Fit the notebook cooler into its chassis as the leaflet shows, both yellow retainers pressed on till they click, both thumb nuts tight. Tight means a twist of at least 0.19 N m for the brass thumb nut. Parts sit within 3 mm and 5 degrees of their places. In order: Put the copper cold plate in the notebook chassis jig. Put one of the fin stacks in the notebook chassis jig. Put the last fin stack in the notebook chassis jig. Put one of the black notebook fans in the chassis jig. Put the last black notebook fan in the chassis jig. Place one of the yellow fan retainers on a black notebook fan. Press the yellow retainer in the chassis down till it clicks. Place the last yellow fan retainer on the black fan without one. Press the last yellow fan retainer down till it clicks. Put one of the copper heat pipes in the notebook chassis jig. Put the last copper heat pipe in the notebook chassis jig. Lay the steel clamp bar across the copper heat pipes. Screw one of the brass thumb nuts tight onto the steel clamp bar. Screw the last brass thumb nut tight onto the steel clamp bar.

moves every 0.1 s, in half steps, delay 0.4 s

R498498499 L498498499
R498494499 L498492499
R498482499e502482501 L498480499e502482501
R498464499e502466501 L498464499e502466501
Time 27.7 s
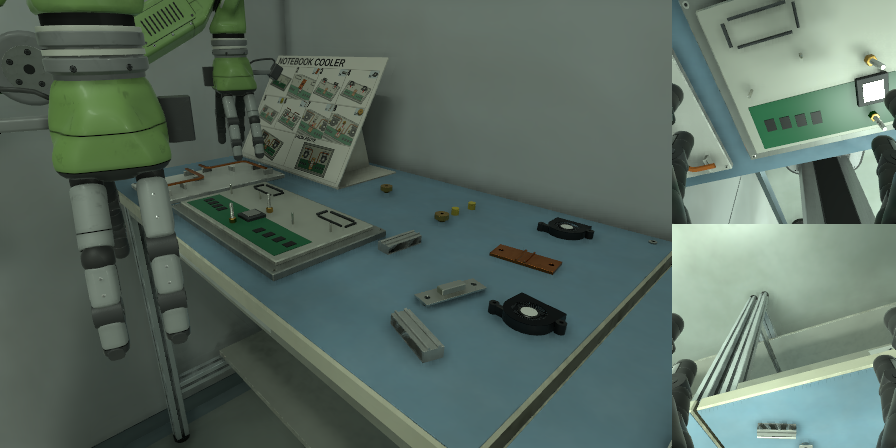C523 R462540324500600500459500591126t518426647i518574647m482574647r482426647e394505299 L455540447500600500541500409126t518574647i518426647m482426647r482574647e392505412

R498450499e502454501 L496450498e502454501
R496448498e502452501 L496448498e502452501
R496452498e502454501 L496452498e502454501
R498454499e502456501 L498454499e502454501
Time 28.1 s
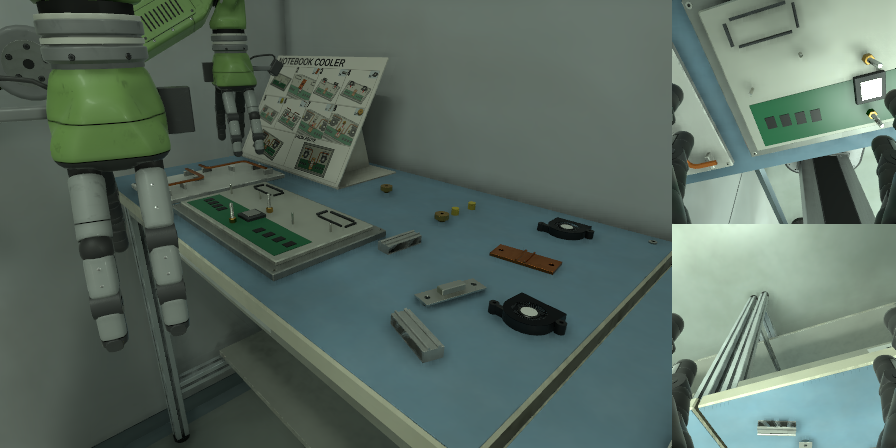C523 R462537324500600500459500591126t518426647i518574647m482574647r482426647e394503299 L455538447500600500541500409126t518574647i518426647m482426647r482574647e392503412

R500458500e502458501 L498456499e502456501
R498468499e502466501 L498466499e501464498
R499484497e500482500 L498482499e501482498
Re502496501
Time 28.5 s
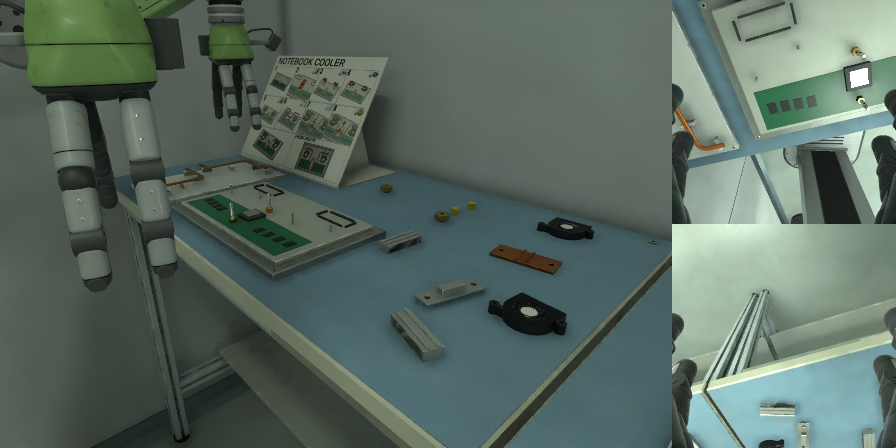C523 R462527324500600500459500591126t518426647i518574647m482574647r482426647e394493299 L455527447500600500541500409126t518574647i518426647m482426647r482574647e392493412

R498498499e502500501 Le503500499
L498498499
hold
hold
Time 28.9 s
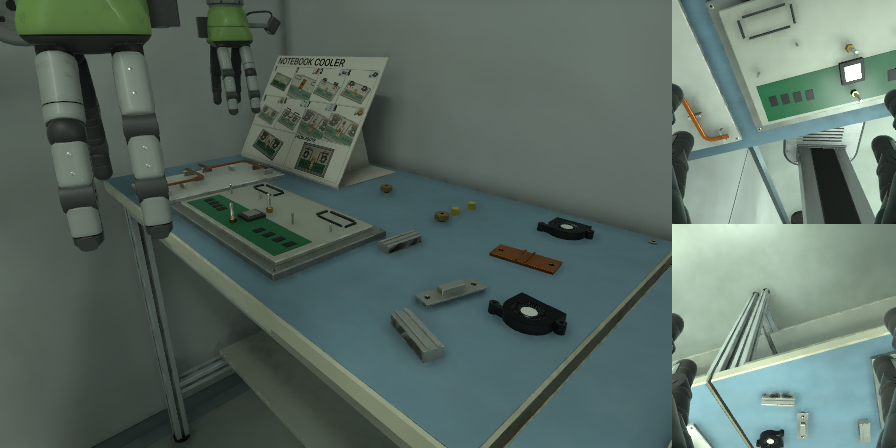C523 R462522324500600500459500591126t518426647i518574647m482574647r482426647e394486299 L455522447500600500541500409126t518574647i518426647m482426647r482574647e392486412

R504502502500506500500 L494500499500494500500
R512508503500512500500 L486502503500484500500
R525518507500524500500 L475506507500468500500
R540526509501536498500e540522513 L466508509500454500500e473504497
R552532512501546498500e547520516 L457512514500442500500e465502496
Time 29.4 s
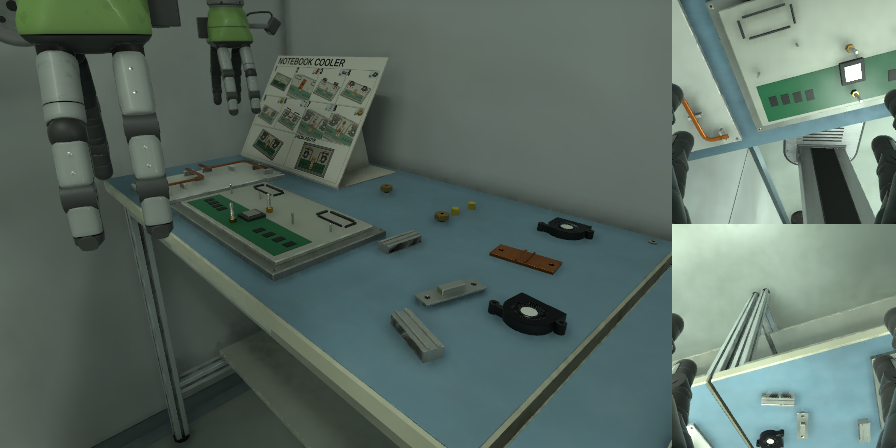C523 R462521324500600500459500591126t518426647i518574647m482574647r482426647e394486299 L455522447500600500541500409126t518574647i518426647m482426647r482574647e392486412

R557534514501552498500e553518519 L452514516500434500500e463506495
R556534516501552498500e551516518 L450516515500432500500e463508495
R553532514501548498500e546512515 L450516515500432500500e466504494
R544528510501540498500e523506508 L450516515500432500500e467506495
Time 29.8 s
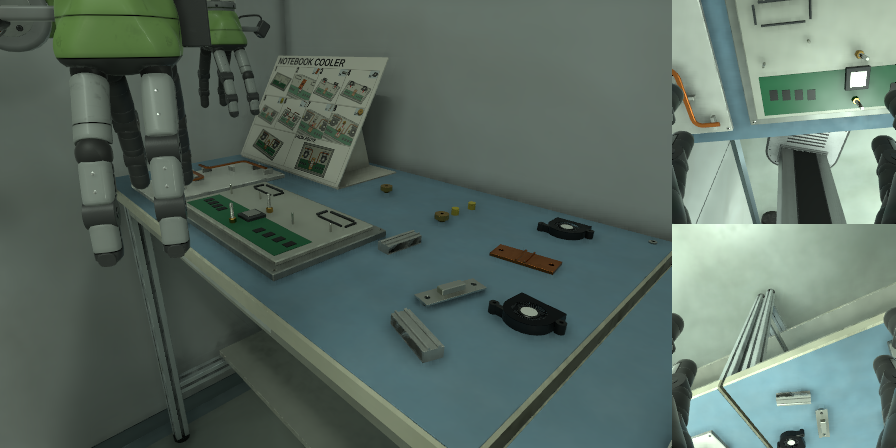C523 R468525326499600500475500597126t518426647i518574647m482574647r482426647e400489301 L450523449500600500560500420126t518574647i518426647m482426647r482574647e388487412

R534522506502530496500e531512509 L452514516500432500500e467502495
R524514504501522498500e525516509 L450514515499430502500e470498494
R514506504501514498500e515512505 L450516515499432502500e472500494
R504502502 L452514516500432500500e472508494
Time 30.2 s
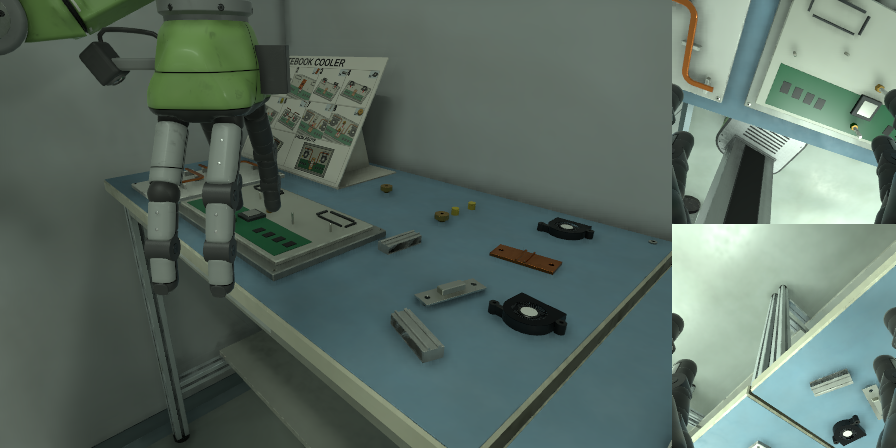C523 R480533329499600500512500599126t518426647i518574647m482574647r482426647e411492305 L440527452501600500591499458126t518574647i518426647m482426647r482574647e380489410

R500500500e502502501 L450516515500432500500e476518496
Re502498501 L450514515500432500500e477518497
Re502496501 L450514515499432502500e478514495
L452514514499434502500
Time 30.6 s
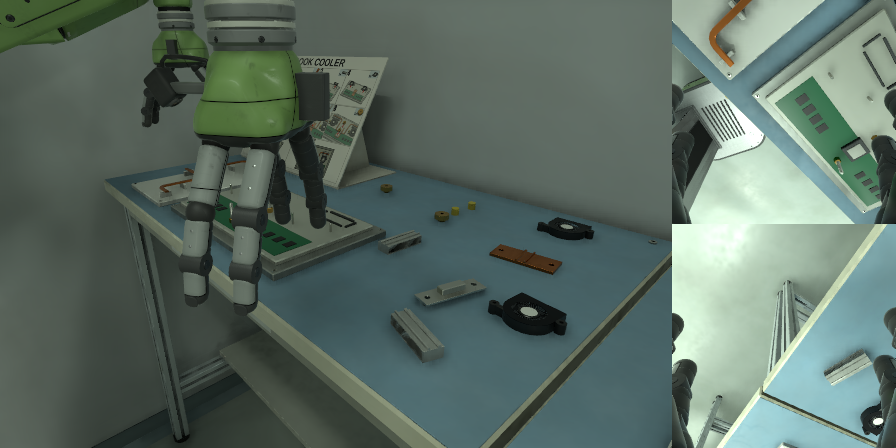C523 R486536331499600500529500596126t518426647i518574647m482574647r482426647e416494306 L430530456501600500600499508126t518574647i518426647m482426647r482574647e372489409

L457516514501440503500
L464512513502450501500
L470508509500460500500
L479506504500472500500
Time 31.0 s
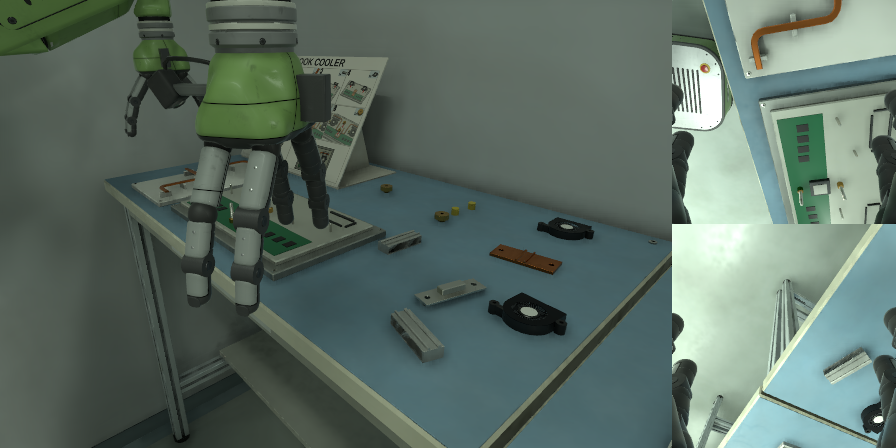C523 R486537331500600500530500595126t518426647i518574647m482574647r482426647e416494306 L419533459501600500583499556126t518574647i518426647m482426647r482574647e367493407

L486504503499484502500
L494500499499492502500
L498498499
hold
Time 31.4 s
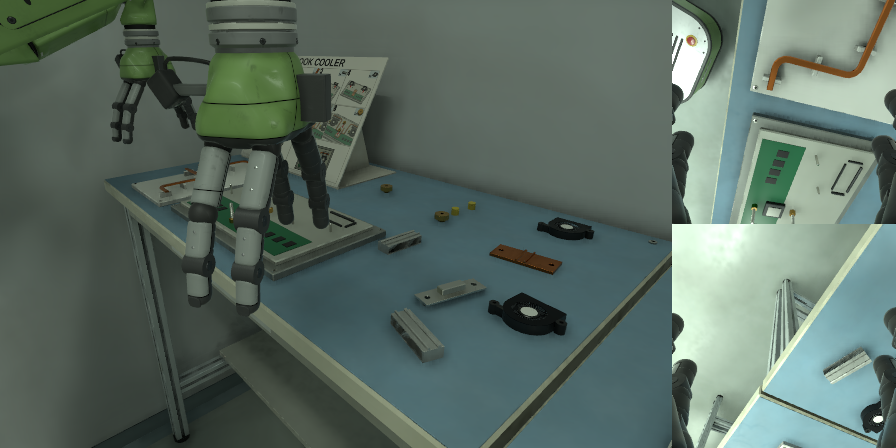C523 R486537331500600500530500595126t518426647i518574647m482574647r482426647e416494306 L412536462501600500556499583126t518574647i518426647m482426647r482574647e363497406

hold
hold
hold
R497498497 L496498498
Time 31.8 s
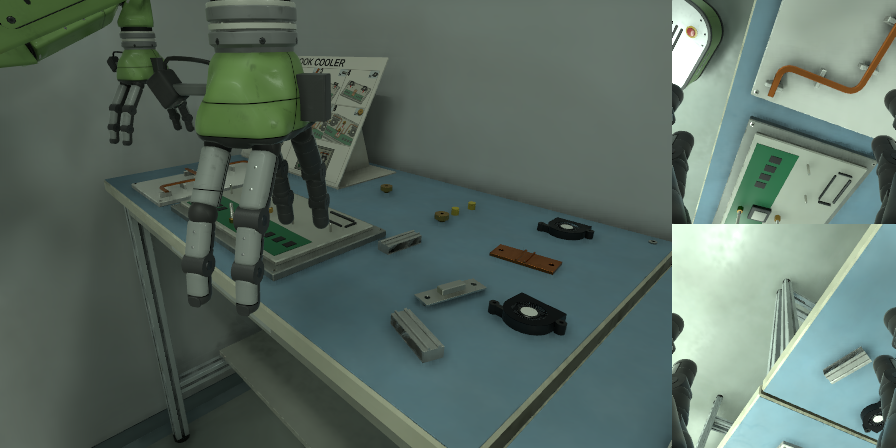C523 R486537331500600500530500595126t518426647i518574647m482574647r482426647e416494306 L410537463500600500548500587126t518574647i518426647m482426647r482574647e363497407

L497498497
R497498497 L497498497
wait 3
B504498503
B513494509
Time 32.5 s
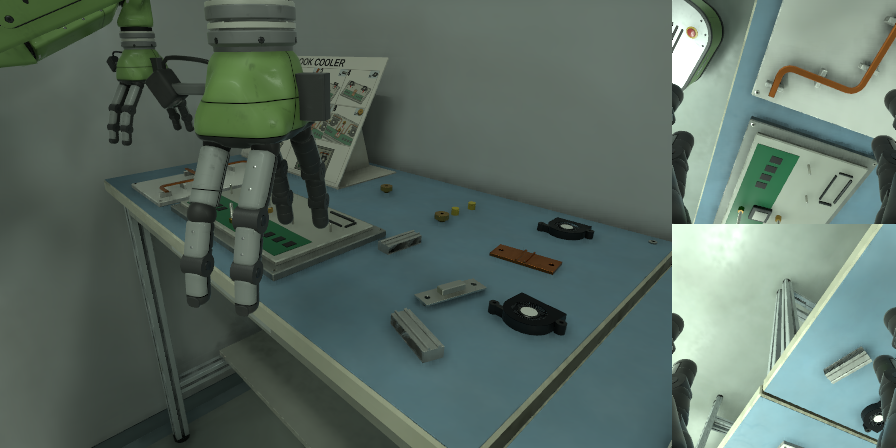C523 R486536331500600500530500595126t518426647i518574647m482574647r482426647e415494306 L410537463500600500549500587126t518574647i518426647m482426647r482574647e362497406

B523489516
B532484522
B540481527
B547478532
L504500500 B551476535
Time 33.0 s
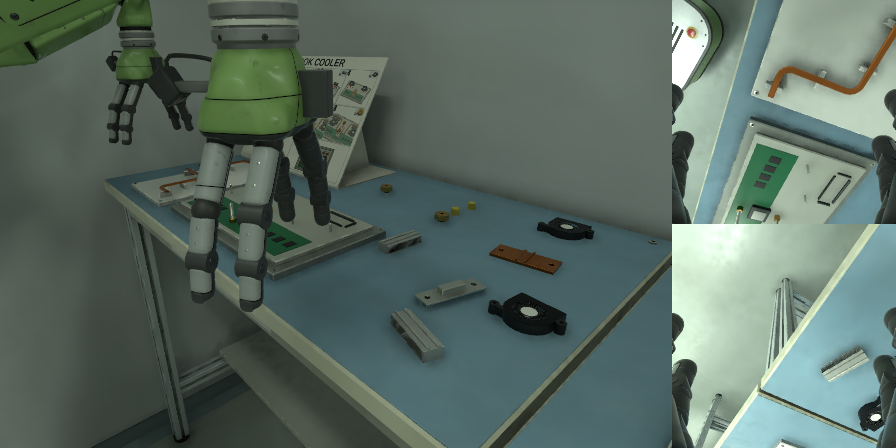C523 R487536332500600500529500596126t518426647i518574647m482574647r482426647e418494307 L410536463500600500548500588126t518574647i518426647m482426647r482574647e364497407

B553475537
B553476537
B552476536
B549477534
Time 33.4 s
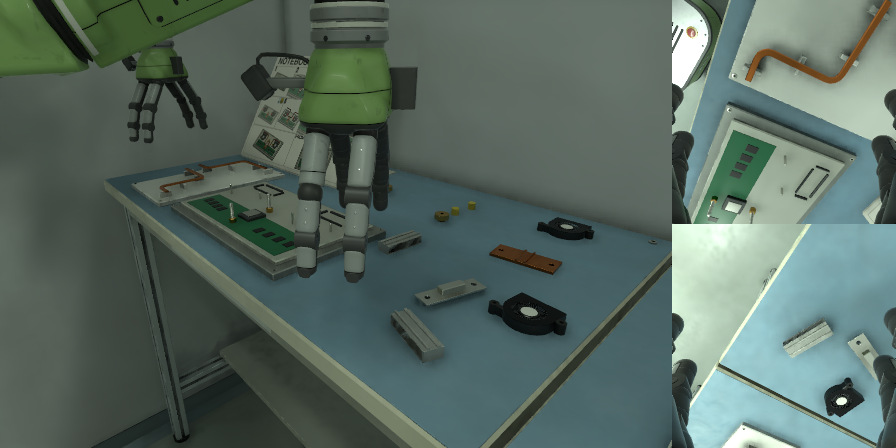C523 R506536343500600500521500598126t518426647i518574647m482574647r482426647e438494312 L419537467500600500541500591126t518574647i518426647m482426647r482574647e376497407

B543480530
B536483525
B528486519
L492498499501500498500 B519491513
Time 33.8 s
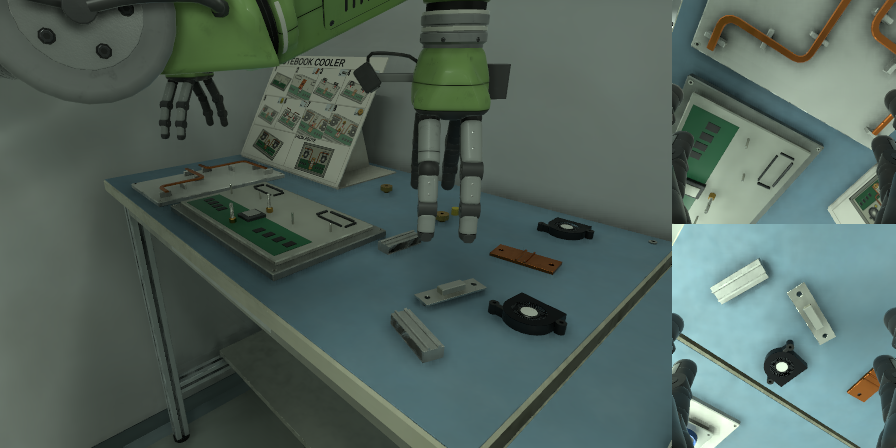C523 R529537360500600500510500599126t518426647i518574647m482574647r482426647e465494323 L429537475500600500530500595126t518574647i518426647m482426647r482574647e393497410

B509496507
hold
hold
L496498498
